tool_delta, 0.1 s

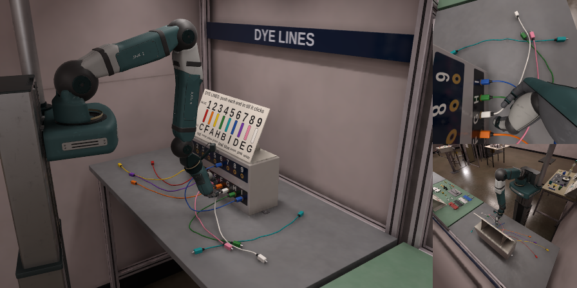R -10 645 1338, 39 52 76, 13 79 -60, 12, tips 15 28 124, 15 66 126, 6 43 75. Base. Camera 737, 0 34 94, 100 1 0

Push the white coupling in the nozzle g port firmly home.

R496511505500500500499t500499500i500500500m500500500 B500500500
